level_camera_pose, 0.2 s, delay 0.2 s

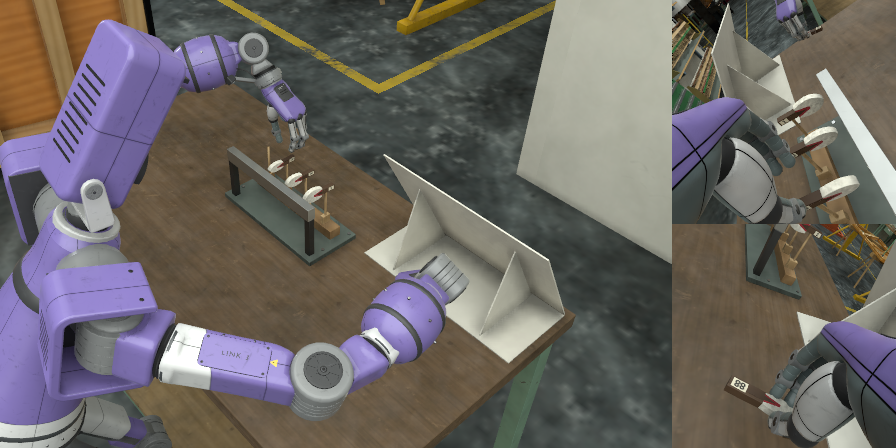R 155 1081 940, 0 100 -4, -23 4 97, 10, tips 15 35 123, 23 60 125, 6 60 124, -10 43 55. L -99 979 1378, 2 100 0, -76 2 65, 31, tips 15 -24 125, 23 -70 125, 7 -70 125, -10 -41 66. Base. Camera 1173, 1 67 75, 100 -2 0
R539770485500600496477504597010t500500500i500500500m500500500r500500500 L475745595502600500424502565031t500500500i500500500m500500500r500500500 B500500500

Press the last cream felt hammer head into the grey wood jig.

R535766485498599487502513599000t502516494i499490496m500492497 Lt500499500m500501500
